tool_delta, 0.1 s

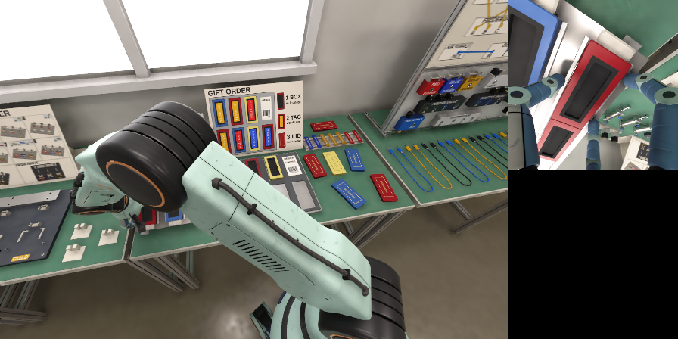R -384 630 346, -7 92 40, -98 0 -19, 89, tips 0 -51 147, 46 27 146, -46 27 146. Base. Head -34 51. Camera 1525, 0 77 63, 100 0 0

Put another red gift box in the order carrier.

R500499500500500500493t500503500i495496500m505497501
